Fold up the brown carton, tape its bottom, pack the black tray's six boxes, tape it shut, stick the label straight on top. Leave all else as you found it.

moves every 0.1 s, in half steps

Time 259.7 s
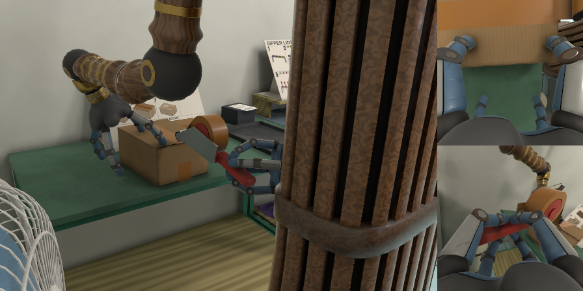C519 R509589473401489489485545588018t500483675i513498674m486520675r474505676e619510440 L434596519536590525593469478190t500605679i604500679m500395679r395500679e478525424

R510484503481500485500t496519487r532479479
R506502505488500490500t496519487
R499514507495500496500t496518487
R494514511t496518488 Lt500491502
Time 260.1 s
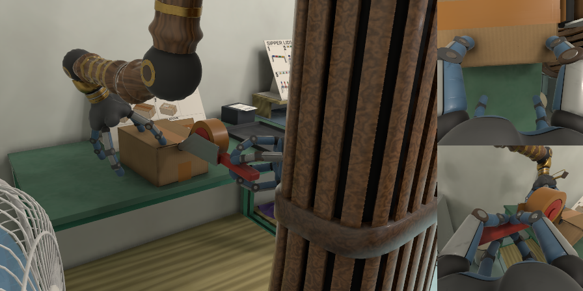C519 R510589474401497490490556582018t500483675i513498674m486520675r474505676e623507438 L434596519536590525593469478189t500604679i605500679m500395679r395500679e478525424

R491512511t496518488
R492518509t496518488 Li491499502
R491524511t496518488
R492528509t496518488 Li491500502
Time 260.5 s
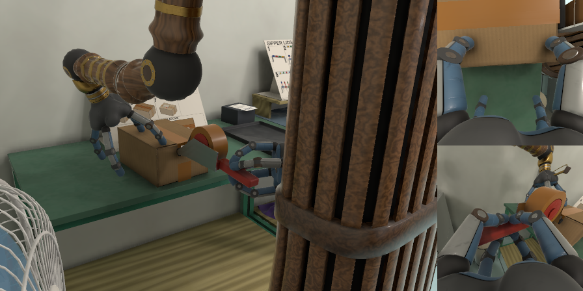C519 R510594474401497489489556582018t500482675i513498674m486520674r474505676e621510440 L434596519536590525593469479189t500604679i605499679m500395679r395500679e478525424

R492528509504502501500t496518489i484518488m530475483
R494530508t495518489 Li491501502
R494526508503502503500t495518489 Lt500493502
R494520508t495518489
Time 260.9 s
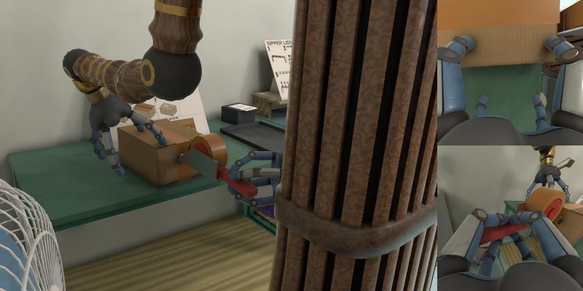C519 R510600474401496490489556582018t500482675i513498674m486520674r474505676e616513444 L434596519536590525593469479189t500604679i605499678m500395679r395500679e478525424

R494512508t495518489 Li491501503
Rt495518489
Rt495518489 Li491501503
Rt495518489 Lt500493501
Rt495518489
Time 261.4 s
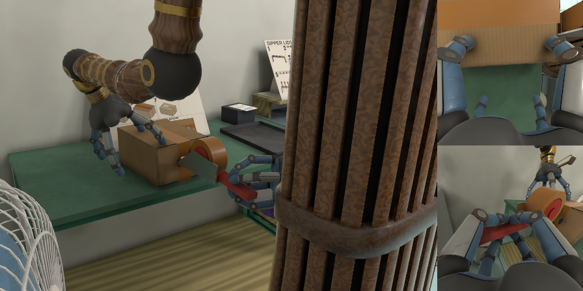C519 R510602474401497489489556582018t500482675i513498674m486520674r474505676e615514445 L434596519536590525593469479189t500604679i605500679m500395679r395500679e478525424

R494490511t495518489
R493474512498502496500t495518489 Lt500494502i491501503
R490454512492502488500t495518489e547472471
R487434516487502484500t495518489e565460465
